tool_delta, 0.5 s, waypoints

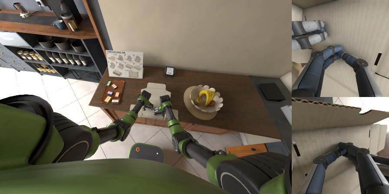R 102 924 359, -51 86 -9, -86 -49 14, 0, tips 0 6 139, 12 3 144, -12 7 145. L 51 924 418, 50 86 -10, -84 51 19, 0, tips 0 -2 142, 12 -4 145, -12 -4 145. Base. Camera 939, 0 86 51, 100 0 0

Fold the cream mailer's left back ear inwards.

R507495506501501503500t500518487i500480489m500477488 L508503509499502502500t500501501i500503499m500502500 B500500500
